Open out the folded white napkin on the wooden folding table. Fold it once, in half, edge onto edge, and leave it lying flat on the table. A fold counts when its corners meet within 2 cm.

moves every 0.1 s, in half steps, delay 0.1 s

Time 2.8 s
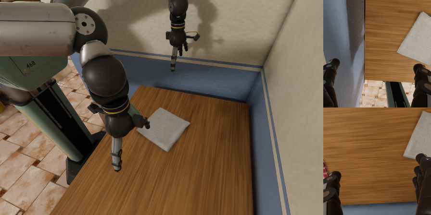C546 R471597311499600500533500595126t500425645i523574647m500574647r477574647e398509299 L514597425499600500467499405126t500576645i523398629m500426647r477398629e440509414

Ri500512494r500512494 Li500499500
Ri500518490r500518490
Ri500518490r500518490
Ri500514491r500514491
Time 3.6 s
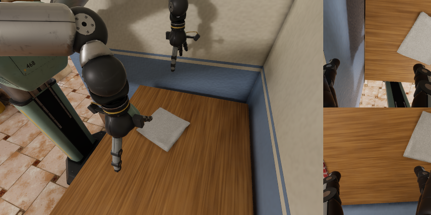C546 R471597310499600500533500595126t500424645i523598633m500574647r477598633e398509299 L514597425499600500467499405126t500576645i523398630m500426647r477399631e440509414

R500504510502496498500t500505500m500496500 L496502501500496500500t500496500m500505500
R502510522504488497500t500508500m500492500 L496506499498488500500t500492500m500508500
R505518536505482495500t500510500m500490500 L493512495496482503500t500490500i500499499m500510500
R510526547505476493500t500511500m500490500 L493514493496476503500t500489500m500510500
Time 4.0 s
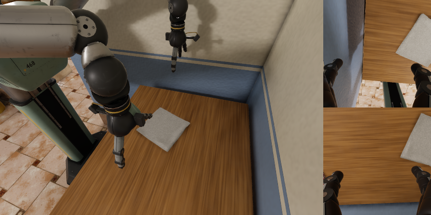C546 R472599314501600502527498596119t500430645i523601631m500567647r477601631e398509298 L513598424499600499473498404119t500570645i523399630m500433647r477402633e440509414

R511532555507472493500t500509500m500490500 L493518493498472502500t500491500m500510500
R515536564508468490500t500507499m500490499 L490520490496468503500t500493500m500511500
R516538566508468490500t500506499m500489499 L488522490497468505500t500494500m500511500
R514538569506468491500t500506500m500489500 L490522492497468505500t500494499m500511500
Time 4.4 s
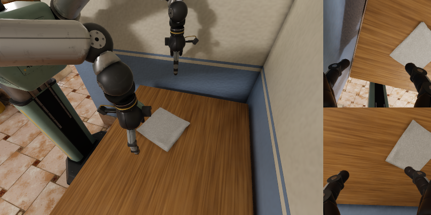C546 R475607326506599508505492600096t500441645i523601631m500555647r477601631e400513298 L512602422497600496495496400097t500560646i523399631m500445647r477402633e440509415

R514538567506470489500t500507500m500489500e521520514 L490522490496470503500t500493499m500511500
R514538567506470489500t500508500m500489500 L490522490496470503500t500493499m500511500
R514538567506470489500t500509500m500488500 L487520488499470504500t500492500m500512500
R516538566505472487500t500509500m500488500 L488522490499470504500t500491500m500512500
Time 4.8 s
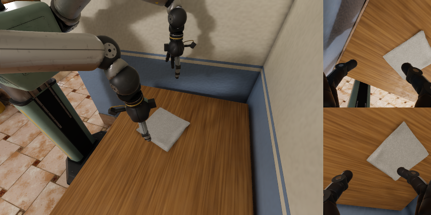C546 R479615341511598514480488597076t500448645i523601631m500542646r477601631e405517301 L510607420495600493519494402076t500552645i523399631m500458647r477402633e441510415

R516536566505472487500t500509500m500488500 L490522490499472504500t500491500m500512500
R516538568505472487500t500509500m500489500 L490522490497472505500t500491500m500511500
R516538566503472487500t500509500m500495500 L489522488497472505500t500491500m500505500e513518503
R514538567503472487500t500509500m500495500 L490522490499472506500t500491500m500505500e513520502
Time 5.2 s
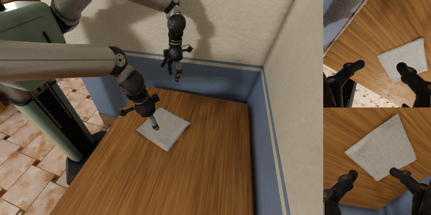C546 R483624356516596521459487590054t500457645i523601631m500528647r477601631e410524305 L508613417493599490540494409054t500543645i523399631m500472647r477402633e442511415

R514538569503474485500t500510500 L490522490499472506500t500490500
R516538568503474485500t500511500 L489522488499474504500t500489500
R514538567502476487500t500502499m500497499e524528540 L489522488499476504500t500498500m500505499e509524496
R514538567502476487500t500511497i500499500m500483495r500499500e525528544 L489522488499476504500t500489497i500501500m500518494r500498498e509526496
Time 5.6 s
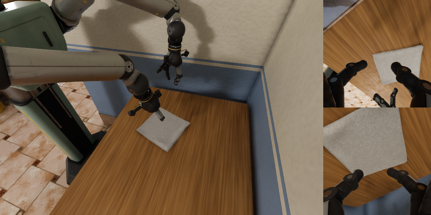C546 R487633371520594527440490580040t500468645i523601631m500525646r477601631e415530311 L506618414491599488559496419040t500533645i523399631m500475647r477402633e443513415

R516538566501478485500t500503499i500502498m500501500r500502498e523534542 L490522490499476506500t500498500i500498498m500499500r500495496e511520502
R515538564502480487500t500504500i500502498m500504501r500502498e521538543 L490520490499478506500t500495500m500495501e511514506
R513534563502480487500t500501501i500503498r500503498e519536543 L489520488499480504500r500496496e509514502
R511530553502484489500i500504496r500504496e516532538 L490516490499482504500r500497497e506516499
